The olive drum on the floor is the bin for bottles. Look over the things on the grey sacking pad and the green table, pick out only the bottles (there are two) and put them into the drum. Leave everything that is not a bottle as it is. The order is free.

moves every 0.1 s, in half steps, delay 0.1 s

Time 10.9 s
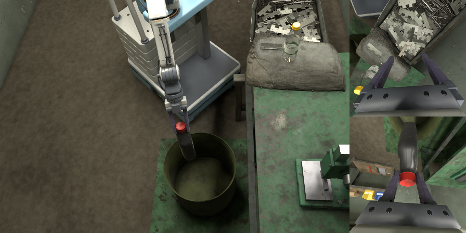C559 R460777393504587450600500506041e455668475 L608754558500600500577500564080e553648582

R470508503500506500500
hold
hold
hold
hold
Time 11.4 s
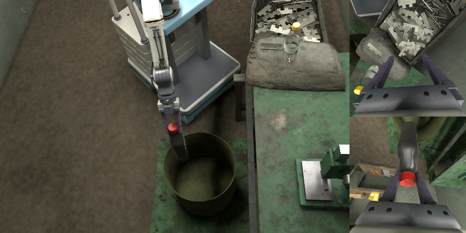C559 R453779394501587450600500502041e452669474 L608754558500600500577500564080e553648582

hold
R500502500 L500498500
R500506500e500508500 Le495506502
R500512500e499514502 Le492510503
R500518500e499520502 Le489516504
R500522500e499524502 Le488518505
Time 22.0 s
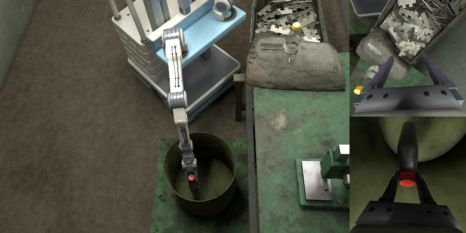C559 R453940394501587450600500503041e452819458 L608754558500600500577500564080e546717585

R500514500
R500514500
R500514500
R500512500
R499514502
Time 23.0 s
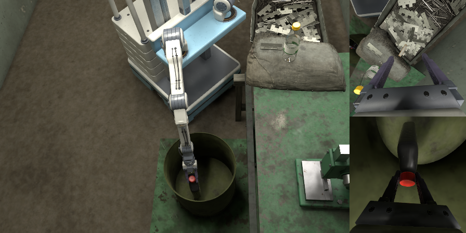C559 R453946394501587450600500503041e452827461 L608754558500600500577500564080e546717585

R500512500
R500508500
R500500500
hold
hold
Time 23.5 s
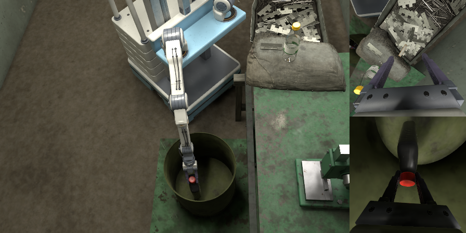C559 R453947393501586449600500503041e452828461 L608754558500600500577500564080e546717585

hold
hold
hold
R499500502500500500529
hold
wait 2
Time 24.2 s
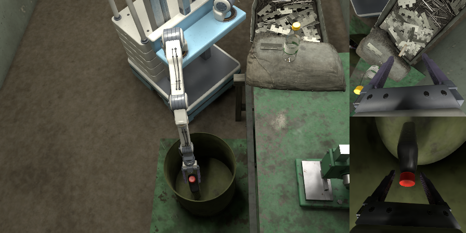C559 R453947393501586450600500503070e452828461 L608754558500600500577500564080e546717585

R502494501
R500482504
R500462509
R500442513
R499420515
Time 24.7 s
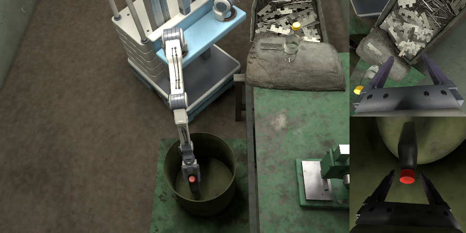C559 R453944394501586450600500503070e452825460 L608754558500600500577500564080e546717585

R499400515502502501500
R499386511
R499380506
R498380504
R498380504
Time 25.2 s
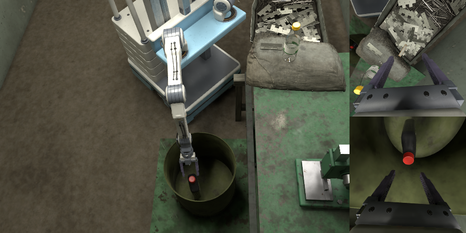C559 R453922397501586450600500502070e452801455 L608754558500600500577500564080e546717585

R499378502
R501376503
R501376503
R501376503
R502376501
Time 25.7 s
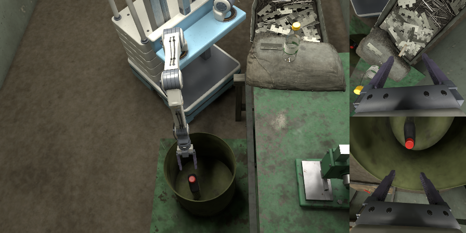C559 R453896397501587450600500502070e452775457 L608754558500600500577500564080e546717585

R502376501
R503382499
R501396498
R501414498
R500434500
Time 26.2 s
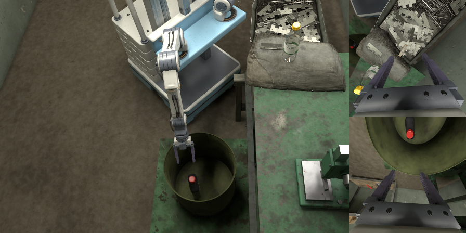C559 R453871397501587450600500502070e452754465 L608754558500600500577500564080e546717585

R500454500
hold
hold
R500498500
hold
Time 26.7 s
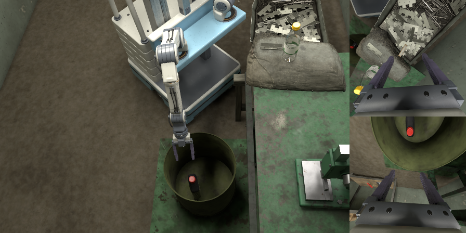C559 R453864397501587450600500502070e452747469 L608754558500600500577500564080e546717585

hold
R500484500500498500500
R501464503
R504438506500496500500
R506418510500496500500
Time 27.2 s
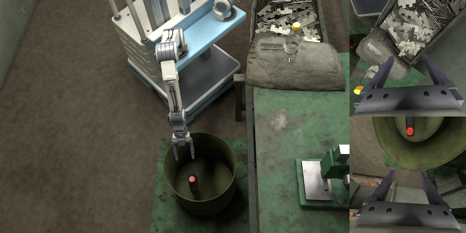C559 R454859398501587450600500503070e452744472 L608754558500600500577500564080e546717585

R512396513500494500500
R516380517500492500500
R520370522500492500500
R526368524500492500500
R529372528500492500500
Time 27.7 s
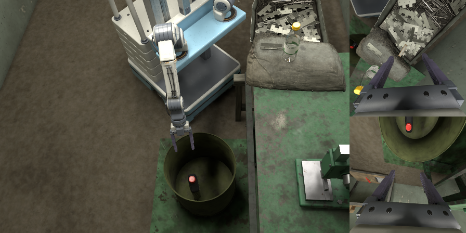C559 R456837401503586450600500507070e452732483 L608754558500600500577500564080e546717585

R532376530500492500500
R535380533503492499500
R538384535503492499500
R540388536500492500500
R544394538500490500500
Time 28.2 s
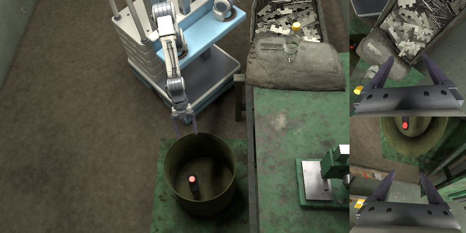C559 R464811407506587451599500513070e453721501 L608754558500600500577500564080e546717585

R547398540500486500500
R551400541500482500500
R557404547500478500500
R563404552500476500500
R570406558503474499500
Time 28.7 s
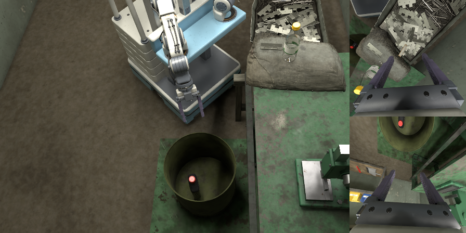C559 R474790416512586451597501524070e454715516 L608754558500600500577500564080e546717585

R574408562503474499500
R580410567501474498500
R587410571500474500500
R592412575500474500500
R593418578500474500500
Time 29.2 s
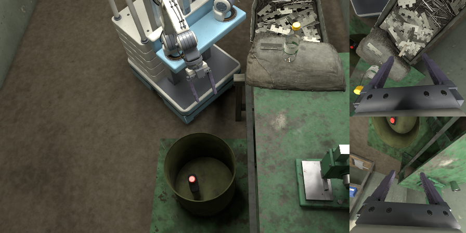C559 R491771430521587454591501542070e453713527 L608754558500600500577500564080e546717585

R594424581501474498500
R595432582501474498500
R598440581501474498500
R598450581500474500500
R596462580500474500500
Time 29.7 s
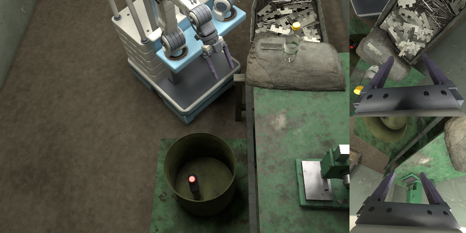C559 R511756447529587459581500558070e453712533 L608754558500600500577500564080e546717585

R595472579502474501500
R595480579503472499500
R597482578501470498500
R601484580501470498500
R603484579501470498500
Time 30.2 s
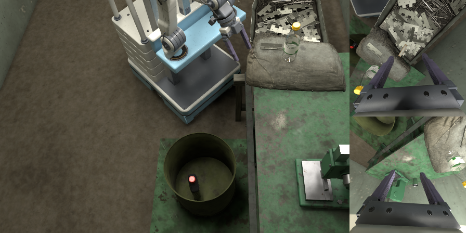C559 R532750463536587466568501573070e455713532 L608754558500600500577500564080e546717585

R606486578500470500500
R608486579501470498500
R611490578501470498500
R611490578501470498500
R611492578500470500500
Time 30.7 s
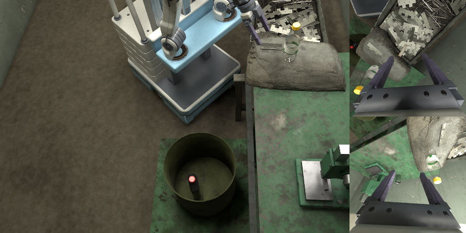C559 R554747479543587474551500586070e464714529 L608754558500600500577500564080e546717585

R609492577500470500500
R601494571501474498500
R588496560501476498500
R568498548501482498500
R552500535500486500500
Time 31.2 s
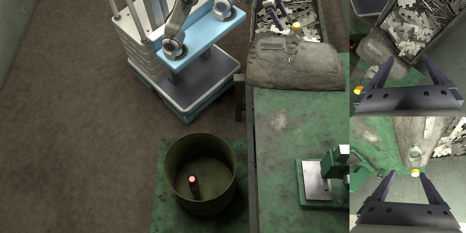C559 R576746494547587483533500594070e481719526 L608754558500600500577500564080e546717585

R530500520
R515500510
hold
hold
hold
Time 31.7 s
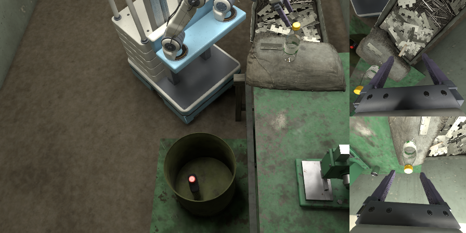C559 R581746498547587485529501596070e488722526 L608754558500600500577500564080e546717585

R504506497501500498494
R508514497
R515524496
R521532497
R529544497
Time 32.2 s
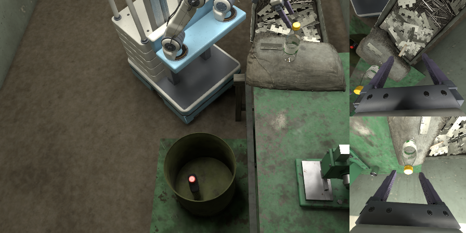C559 R583748497548587486529500596064e487722526 L608754558500600500577500564080e546717585

R532552494
R532554494500500500497
R528546494
R522536496
R518526496501500498500
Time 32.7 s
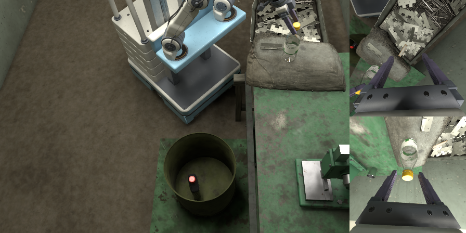C559 R589758496548587486529500596061e491724525 L608754558500600500577500564080e546717585

R510514498
hold
hold
hold
R500500500500500500494
hold
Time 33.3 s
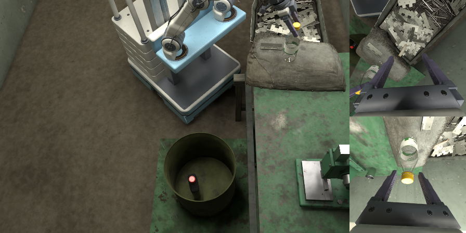C559 R591761496548586486529499596061e492725525 L608754558500600500577500564080e546717585

R500500500500500500494
hold
R500500500500500500494
hold
R500500500500500500494
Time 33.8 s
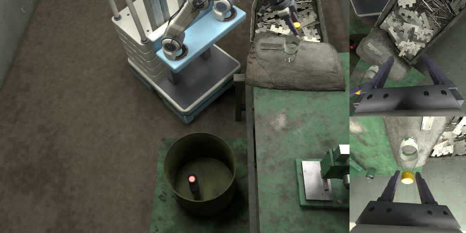C559 R591761496548586486529499596044e492725525 L608754558500600500577500564080e546717585

hold
R500500500500500500494
hold
R500498500500500500494
hold
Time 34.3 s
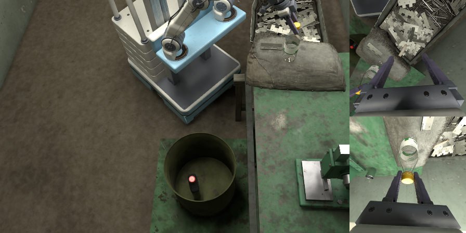C559 R591761496548586486529499596032e492725525 L608754558500600500577500564080e546717585

hold
hold
R500484500500498500494
R497466501
R496446500499500502500
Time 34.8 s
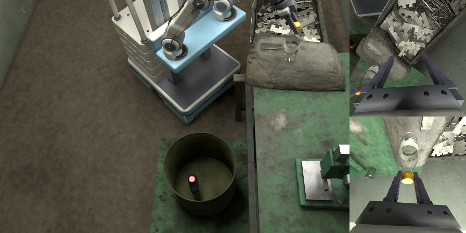C559 R591760496548586486529499596031e492725525 L608754558500600500577500564080e546717585

R491438495
R470440476499508502500
R445450454500514500500
R419464430500520500500
R403478417500522500500
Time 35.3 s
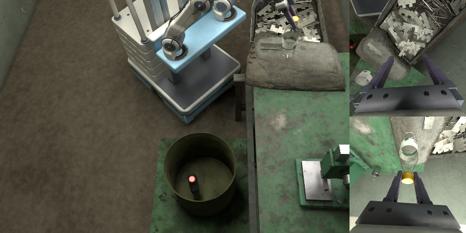C559 R585748491547587484533500594031e494726523 L608754558500600500577500564080e546717585

R397492412499526502500
R398500413499526502500
R401506416499528502500
R404508416500528500500
R404510416500528500500
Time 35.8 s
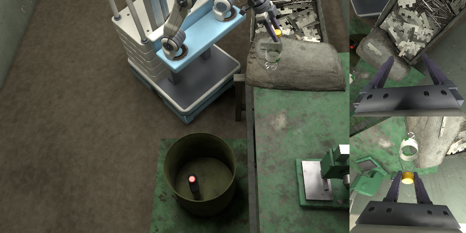C559 R564747473543587475550500587031e478718522 L608754558500600500577500564080e546717585

R404514416500528500500
R404518416499526502500
R406520416499526502500
R407522417499526502500
R407524417499528502500
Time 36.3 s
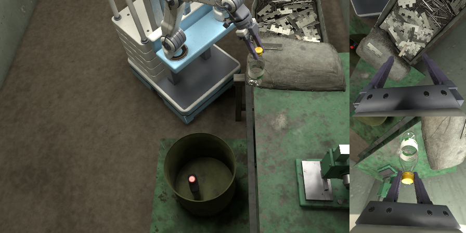C559 R544751456538587468565500576031e467715523 L608754558500600500577500564080e546717585

R407526417500528500500
R406530416500526500500
R403534413500524500500
R401540412499524502500
R401548412499526502500
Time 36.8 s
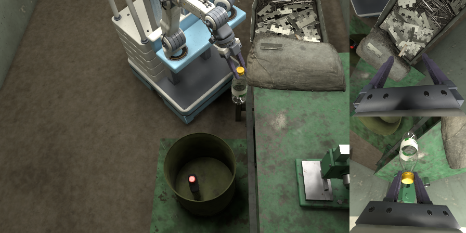C559 R524757438531587461578500562031e462715522 L608754558500600500577500564080e546717585

R403554413499526502500
R406558415497526501500
R412562417500524500500
R421566426500524500500
R429568433500524500500
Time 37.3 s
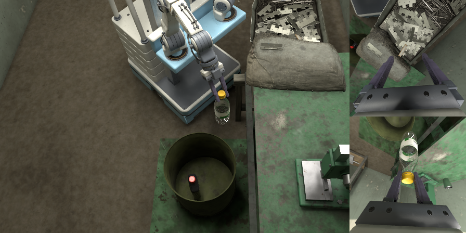C559 R504768420523587456588500547031e460716516 L608754558500600500577500564080e546717585

R439570443499524502500
R448574452499522502500
R460580460499518502500
R464586464498512499500
R469594469498508499500
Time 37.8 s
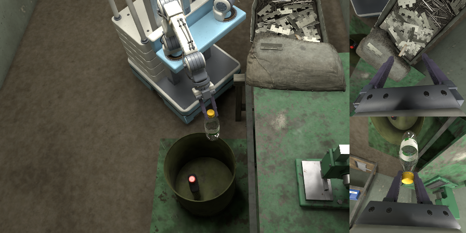C559 R492784409516587453595500532031e459718509 L608754558500600500577500564080e546717585

R471602472500506500500
R475612474500506500500
R479618476
R481626479500506500500
R484628483
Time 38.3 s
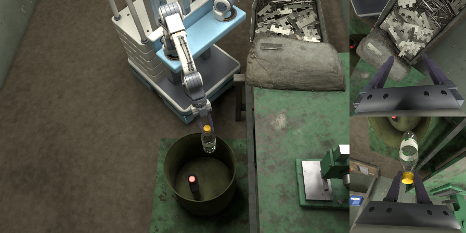C559 R486807403514587452596500528031e460722500 L608754558500600500577500564080e546717585

R488622487500506500500
R493608492
R496584494
R499564497500502500500
R499536497
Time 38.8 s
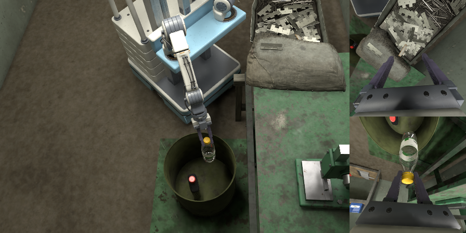C559 R484830400513587452597500525031e462729488 L608754558500600500577500564080e546717585

R500518500
hold
hold
hold
R500512500
R500528500
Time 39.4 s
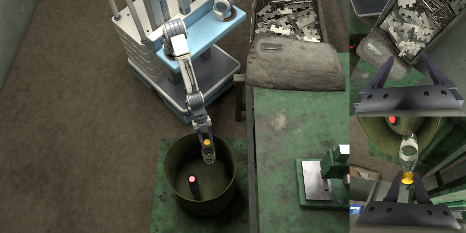C559 R484834400512587452597500525031e463731486 L608754558500600500577500564080e546717585

R501550498
R501568498
R500588500
R499606502
R500616500
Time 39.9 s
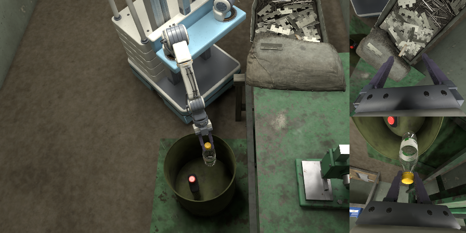C559 R484845400512587452597500525031e464736480 L608754558500600500577500564080e546717585

R498620499
R500620500
R500620500498500499500
R502620501
R502618501
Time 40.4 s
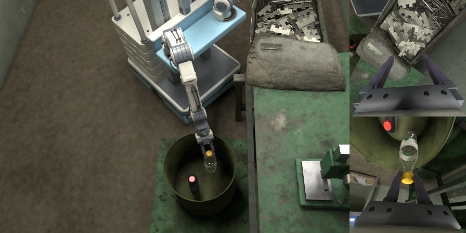C559 R484870400512587452597500525031e467752469 L608754558500600500577500564080e546717585

R500618500
R500620500
R500622500
R500622500
R500622500
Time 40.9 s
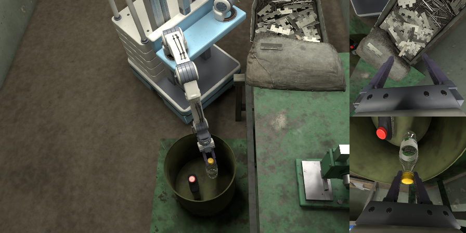C559 R485895400512587452597500525031e469773460 L608754558500600500577500564080e546717585

R500622500
R499622502
R499620502
R499608502
R499594502
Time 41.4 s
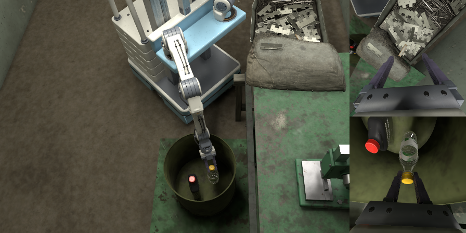C559 R485921400512587452597500525031e470798457 L608754558500600500577500564080e546717585

R500570500
R500552500500502500500
R500530500
hold
hold
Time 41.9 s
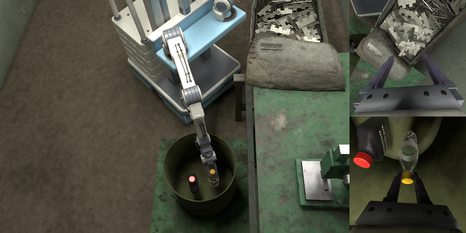C559 R484936400512587452597500524031e470814459 L608754558500600500577500564080e546717585

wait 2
R500502500
R501508498
R501512498
R500514500
R499514502
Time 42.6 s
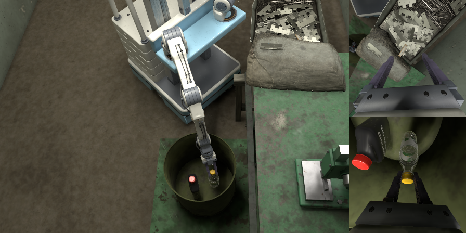C559 R485938400512587451597500524031e470815459 L608754558500600500577500564080e546717585

R499514502
R500514500
R500514500
R500514500
R500512500
